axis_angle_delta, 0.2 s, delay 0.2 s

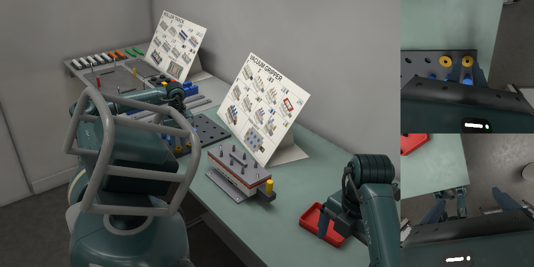R 375 -282 200, 0 0 -100, 0 -100 0, 110. L 412 439 50, 1 0 -100, -97 24 -1, 25. Base. Camera -160 -534 821, 48 69 -54, 82 -57 -1

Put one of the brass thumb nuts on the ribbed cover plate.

left position: 0.0 0.1 -1.4; gripper: 4.2
base: 0.0 0.0 0.0
